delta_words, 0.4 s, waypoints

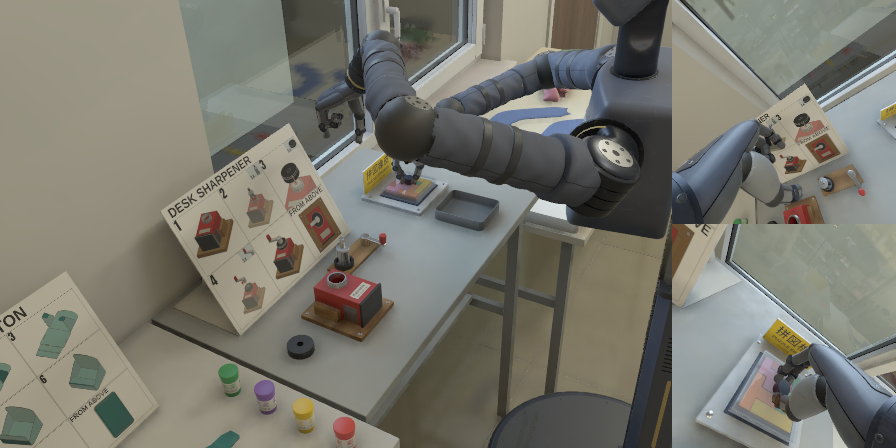R 109 930 1580, -1 100 -1, -83 0 56, 13, tips 15 32 124, 25 58 125, 5 62 124, -10 43 56, -22 41 51. L -43 657 1313, 0 100 0, 89 0 -47, 39, tips 15 -10 125, 15 -83 126, 6 -44 74, -10 -40 66, -21 -40 59. Base. Camera 1832, -5 55 83, 100 8 0

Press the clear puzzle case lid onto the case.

R up 1 open 7t500496500i500504500m500504501r500499500l501499501 L right 0 tipaway 0 close 1t500500500i500501500m500500500r500500499l500500500 B500500500
